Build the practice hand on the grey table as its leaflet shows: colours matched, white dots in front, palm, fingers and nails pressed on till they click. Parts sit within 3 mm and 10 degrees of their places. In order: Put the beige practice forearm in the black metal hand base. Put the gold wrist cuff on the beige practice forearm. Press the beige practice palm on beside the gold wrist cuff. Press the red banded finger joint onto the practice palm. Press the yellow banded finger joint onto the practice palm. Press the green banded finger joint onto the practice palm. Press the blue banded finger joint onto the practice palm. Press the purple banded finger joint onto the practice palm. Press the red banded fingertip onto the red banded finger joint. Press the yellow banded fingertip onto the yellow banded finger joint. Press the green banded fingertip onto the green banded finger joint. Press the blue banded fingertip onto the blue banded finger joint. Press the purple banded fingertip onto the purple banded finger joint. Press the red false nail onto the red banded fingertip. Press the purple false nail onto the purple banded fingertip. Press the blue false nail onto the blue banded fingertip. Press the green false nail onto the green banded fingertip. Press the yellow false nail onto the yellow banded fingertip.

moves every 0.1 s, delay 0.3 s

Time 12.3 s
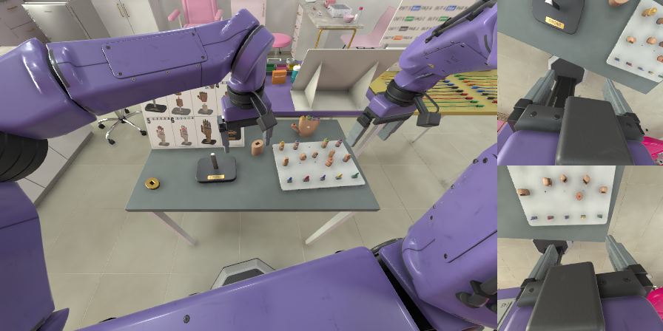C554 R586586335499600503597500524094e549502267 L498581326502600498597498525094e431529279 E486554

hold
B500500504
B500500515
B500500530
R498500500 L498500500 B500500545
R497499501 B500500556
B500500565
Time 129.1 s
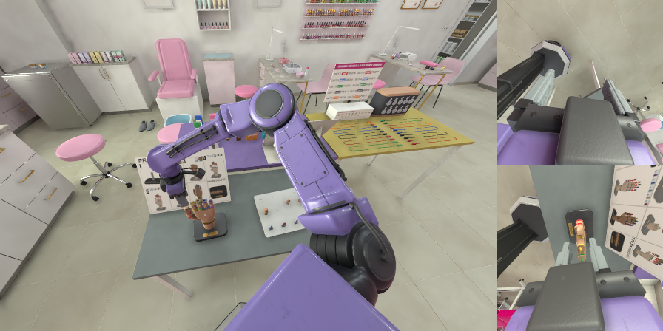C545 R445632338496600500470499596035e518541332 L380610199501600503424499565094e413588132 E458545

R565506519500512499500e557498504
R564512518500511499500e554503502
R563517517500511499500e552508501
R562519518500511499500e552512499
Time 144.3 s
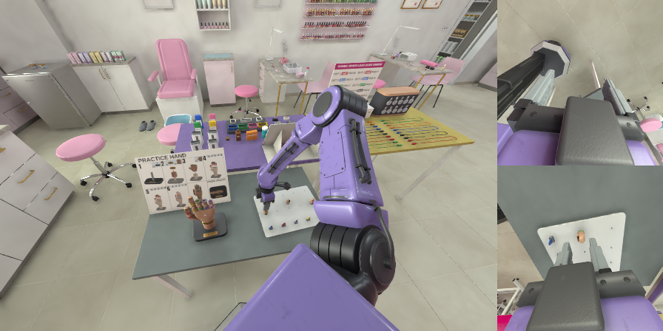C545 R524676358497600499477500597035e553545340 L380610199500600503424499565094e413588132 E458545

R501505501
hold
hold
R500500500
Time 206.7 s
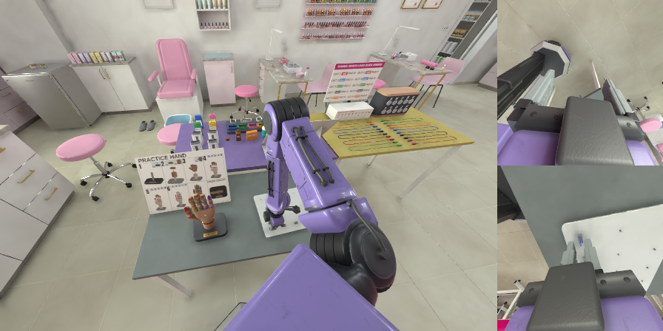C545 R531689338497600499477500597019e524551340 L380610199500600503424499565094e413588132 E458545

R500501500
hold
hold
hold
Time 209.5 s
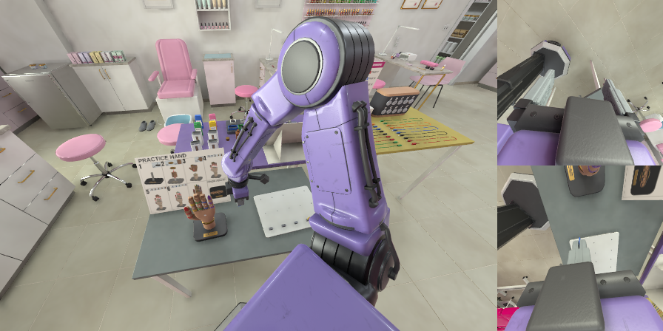C545 R493639339497600500477499597001e526515311 L380610199500600503424499565094e413588132 E458545

R456467501
R461473501
R466479501
R472487501
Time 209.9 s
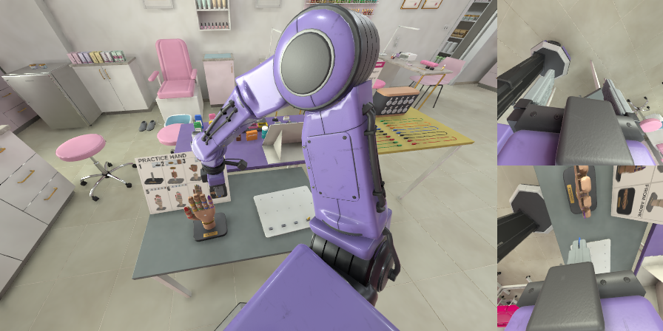C545 R475624340497600499478500598001e524513305 L380610199500600503424499565094e413588132 E458545

R478496501
R485504500
R493509501
R498510501
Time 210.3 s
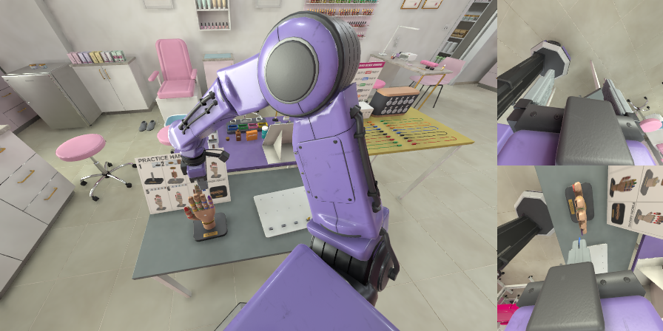C545 R463617340497600499478500598001e519514303 L380610199500600503424499565094e413588132 E458545

R501510501
R501508500
R501505500
R500503500
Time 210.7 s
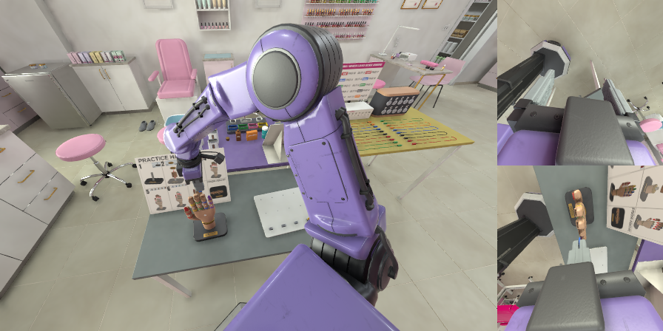C545 R461620340497600499478500598001e516516305 L380610199500600503424499565094e413588132 E458545

hold
hold
hold
hold
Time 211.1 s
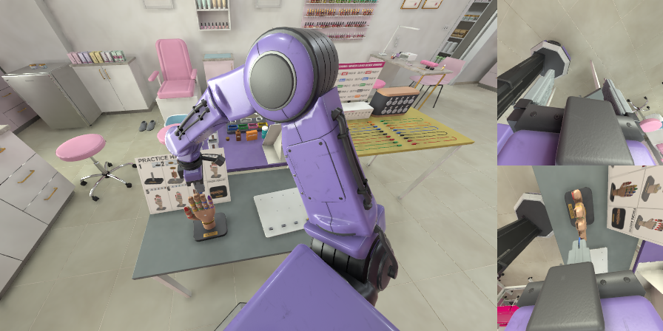C545 R461622340497600499478500598001e515517305 L380610199500600503424499565094e413588132 E458545

hold
R500501500
R500503500
R500504500
R501505500
R501505500
R501506499
R500506499
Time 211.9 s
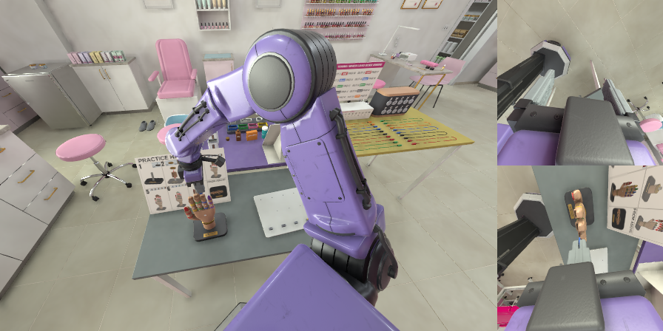C545 R461623340497600499478500598001e514517306 L380610199500600503424499565094e413588132 E458545

R500506500
R500506500
R500506501
R500506500
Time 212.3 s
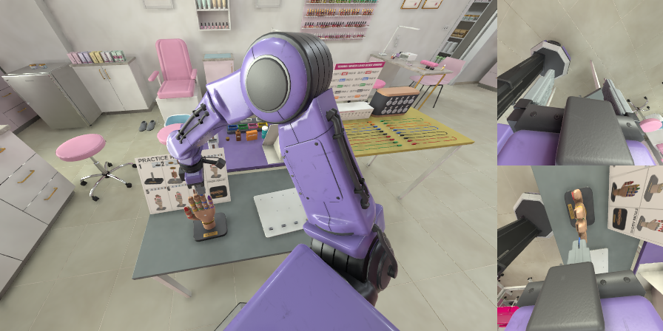C545 R461625340497600499478500598001e514518306 L380610199500600503424499565094e413588132 E458545

R500505500
R500505500
R500505500
R500506500
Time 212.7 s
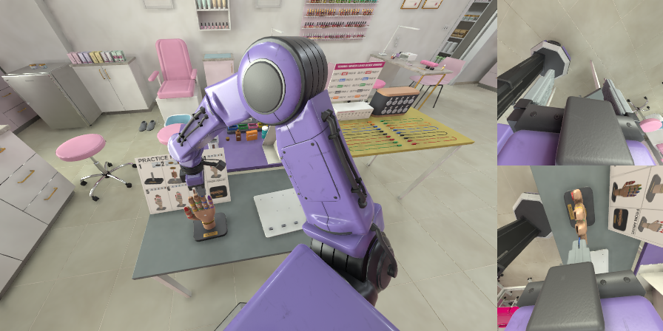C545 R461627340497600499478500598001e513519307 L380610199500600503424499565094e413588132 E458545

R500506500
R501507500
R500506500
R500506500
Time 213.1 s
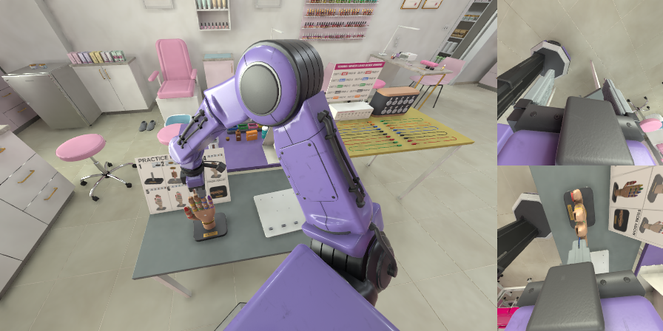C545 R461629340497600499478500598001e512519307 L380610199500600503424499565094e413588132 E458545

hold
R500505501500500500500
R500504501
R500503501
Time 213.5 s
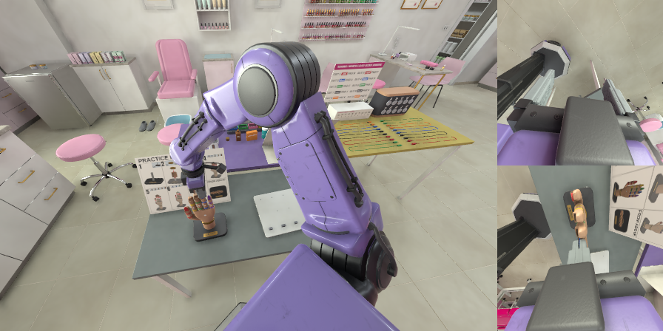C545 R460630340497600499478500598001e511520308 L380611199500600503424498565094e413588133 E458545

R500501501
hold
hold
hold
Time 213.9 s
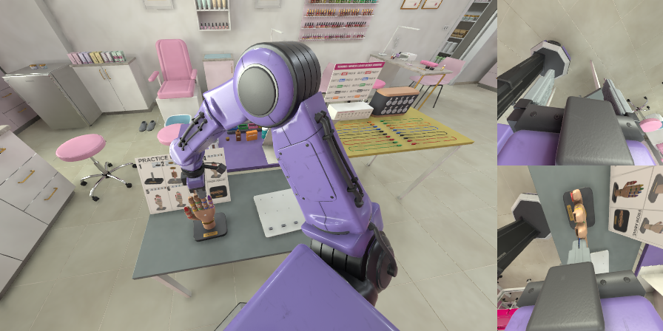C545 R461630340497600500478500598001e511520308 L380610199500600503424498565094e413588133 E458545

R500501500500500500518
hold
hold
hold
hold
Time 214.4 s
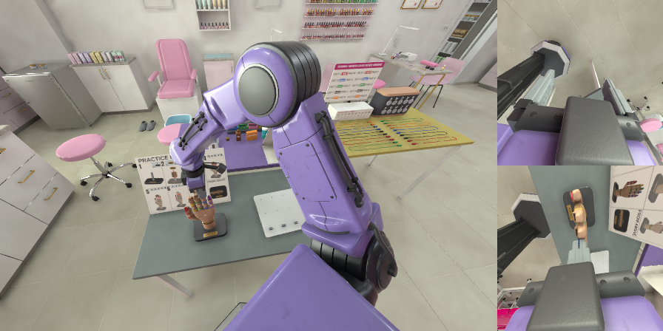C545 R461630340497600499478500598003e511520308 L380610199500600503424498565094e413588133 E458545

hold
R500497500
R500488501
R502477501
R510468501
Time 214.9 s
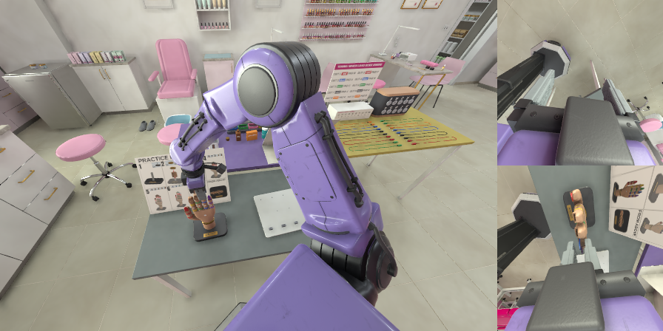C545 R461630340497600499478500598019e511520308 L380610199500600503424499565094e413588132 E458545

R522467501
R540481502
R555498504
R563513506
